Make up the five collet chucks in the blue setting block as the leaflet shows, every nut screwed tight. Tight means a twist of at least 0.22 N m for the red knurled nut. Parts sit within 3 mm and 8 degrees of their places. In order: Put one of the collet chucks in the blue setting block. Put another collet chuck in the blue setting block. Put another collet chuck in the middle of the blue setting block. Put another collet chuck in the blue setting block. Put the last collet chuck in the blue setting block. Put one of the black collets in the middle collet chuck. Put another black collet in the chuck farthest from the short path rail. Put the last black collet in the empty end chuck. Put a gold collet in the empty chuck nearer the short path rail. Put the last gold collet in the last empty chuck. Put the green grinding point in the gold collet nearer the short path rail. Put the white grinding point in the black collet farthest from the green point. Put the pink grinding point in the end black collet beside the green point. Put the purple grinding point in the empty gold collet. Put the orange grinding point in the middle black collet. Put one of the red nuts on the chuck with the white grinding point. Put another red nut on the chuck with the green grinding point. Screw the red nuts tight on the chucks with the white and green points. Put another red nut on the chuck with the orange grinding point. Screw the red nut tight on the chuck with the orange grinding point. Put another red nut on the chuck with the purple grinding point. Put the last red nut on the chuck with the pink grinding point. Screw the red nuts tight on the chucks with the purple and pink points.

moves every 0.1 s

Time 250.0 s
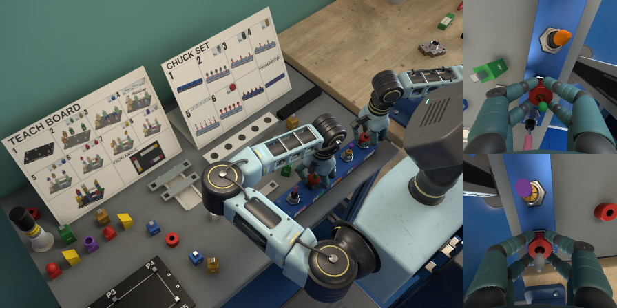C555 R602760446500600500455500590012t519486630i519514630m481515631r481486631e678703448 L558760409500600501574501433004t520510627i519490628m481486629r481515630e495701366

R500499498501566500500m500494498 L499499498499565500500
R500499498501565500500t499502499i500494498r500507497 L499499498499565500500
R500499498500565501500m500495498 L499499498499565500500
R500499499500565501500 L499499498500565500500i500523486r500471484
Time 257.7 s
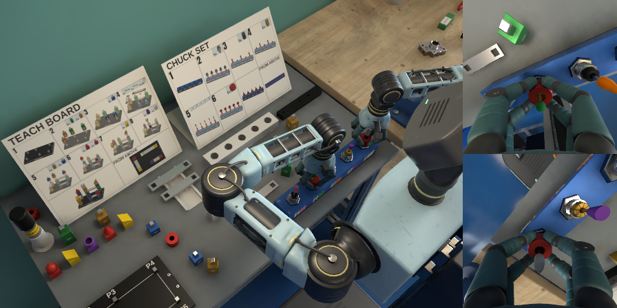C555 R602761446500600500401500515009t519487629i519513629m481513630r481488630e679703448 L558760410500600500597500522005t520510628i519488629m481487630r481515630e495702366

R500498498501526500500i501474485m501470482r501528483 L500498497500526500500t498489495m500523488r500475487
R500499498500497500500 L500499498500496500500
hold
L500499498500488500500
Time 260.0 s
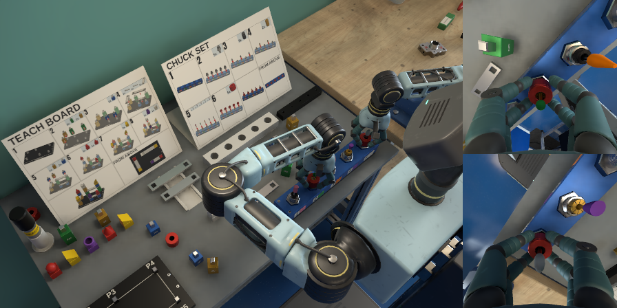C555 R602761446500600500402500520017t519484630i519517630m481517631r481483630e679703448 L558760409500600500599500488028t521523631i519479631m481479631r481522631e495702366

Rt499482501i500517501m500517500r500483501 Lt498508501i500491501m500491501r500509501
Rt499488501i500514501m500515500 Lt498502500i500497500m500497500r500503500
Ri500506501m500506500r500494500 Lt499499500
Ri500501500r500499500 L500500499i500501500m500501500r500499500
Rt500501500i500499500m500498500r500501500 Lt500499500
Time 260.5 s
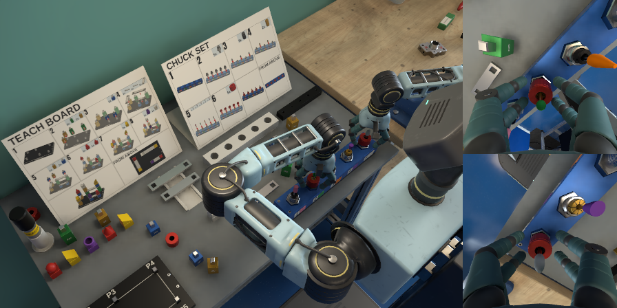C555 R602761446500600500402500520045t518469631i519531631m481531631r481469631e679703448 L558761410500600499599500488037t519527631i519474631m481473631r481527631e495702366

R500492499 L500492499
R500482499 L500482498
R500466499 L498466497500499500500
R501452499 L495453496500498500500
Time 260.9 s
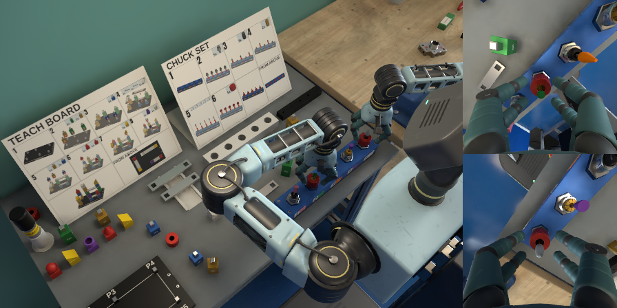C555 R602753446500600500402500520044t518470631i519530631m481530631r481470631e679702448 L558753409500600500599500489036t519526631i519474631m481474631r481526631e495699366

R510447505 L480454491500494500500
R522450515 L462466484500489500500
R536460525 L447481478500484500500
R545470532 L439493474500481500500
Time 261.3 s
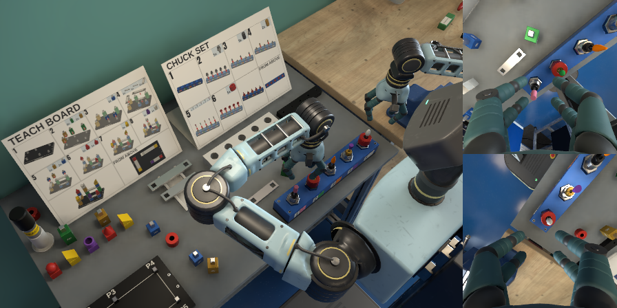C555 R611736452499600500402499520044t518470631i519530631m481530631r481470631e684696443 L544742404501600501600499503036t519526631i519474631m481474631r481526631e488694357

R549480535 L437499473500479500500
R550487536 L437502473499477501500
R542495530501500499500 L437502474499476501500
R531502521e511496482 L437503474499475501500
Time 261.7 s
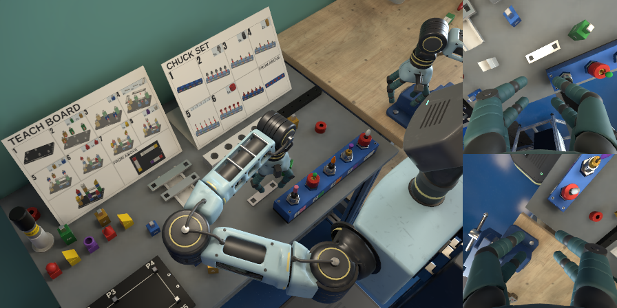C555 R627733464499600499402499519044t518470631i519530631m481530631r481470631e694690430 L522742396501600501595499530036t519526631i519474631m481474631r481526631e479696336

R518505512 L436503473499474501500
L436503473499473501500
L436502473499472501500
L436502473500472500500
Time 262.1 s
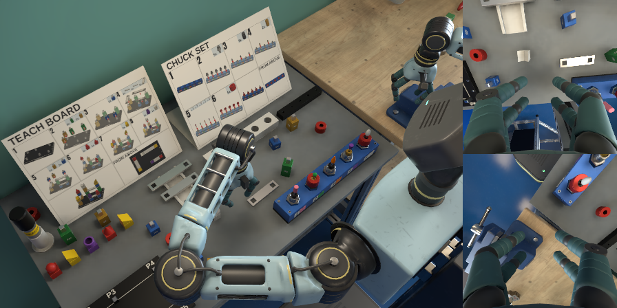C555 R630734466500600500402500519044t518470631i519530631m481530631r481470631e696690428 L499743387501600500580499559036t519526631i519474631m481474631r481526631e476697316

L436502473500472501500
L437502474500473501500e507498465
L437504474499474501500
L438507474499475501500
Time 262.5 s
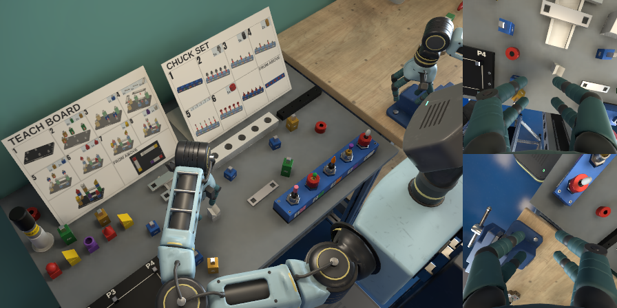C555 R630734466500600500402500520044t518470631i519530631m481530631r481470631e696690428 L477744379501600501557499582036t519526631i519474631m481474631r481526631e478697303

L443519476499476501500
L452534479500478501500
L465547485500480501500
L477555489500483501500
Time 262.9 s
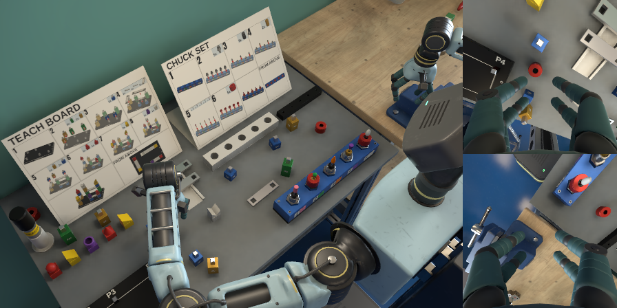C555 R630734466500600500402500520044t518470631i519530631m481530631r481470631e696690428 L461756373501600500534499594036t519526631i519474631m481474631r481526631e480699298

L488550494500487501500
L495540496500491501500
L499525498
hold
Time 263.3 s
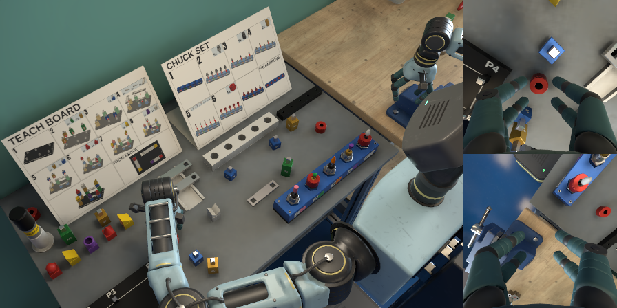C555 R630734466500600500402500520044t518470631i519530631m481530631r481470631e696690428 L459769372501600500524500597036t519526631i519474631m481474631r481526631e480703299

L501504499500499501500
hold
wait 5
L501499500
hold
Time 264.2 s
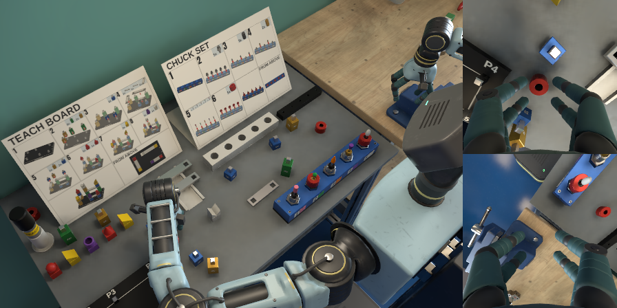C555 R630734466500600500402500520044t518470631i519530631m481530631r481470631e696690428 L459770372500600500523500597036t519526631i519474631m481474631r481526631e480703299

hold
hold
L501506498t500495500i500505500m500505500r500495500
L501512497
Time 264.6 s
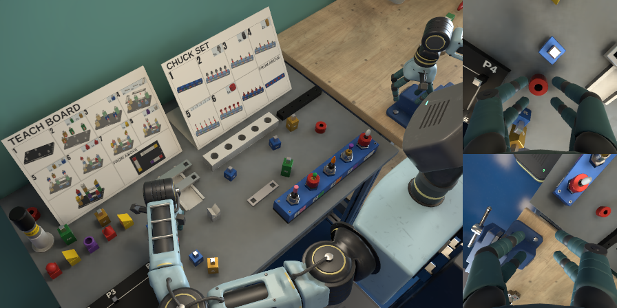C555 R630734466500600500402500520044t518470631i519530631m481530631r481470631e696690428 L459771372500600500523500597032t519524631i519476631m481476631r481524631e480703299

L501517497t500495500i500505500m500505500r500495500
L501517498t500495500i500505500m500505500r500495500
L501512498t500495500i500505500m500505500r500495500
Lt500495500i500505500m500505500r500495500
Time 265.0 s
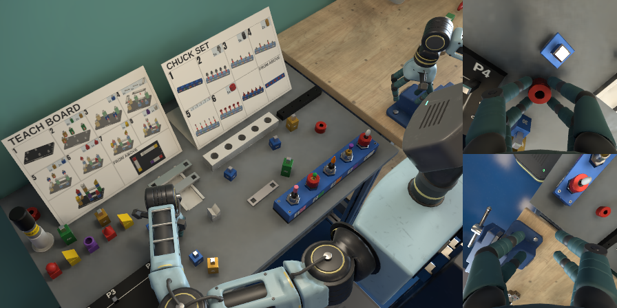C555 R630734466500600500402500520044t518470631i519530631m481530631r481470631e696690428 L459776371500600500523500597020t519518631i519482631m481482631r481519631e480704299

L501501499t500495500i500505500m500505500r500495500
Lt500495500i500505500m500505500r500495500
Lt500499500i500501500m500501500r500499500
Lt500497499i500506498m500506498r500495498
Lt500494497i500511496m500511496r500490496
L501498499t500492496i500514494m500513494r500487494
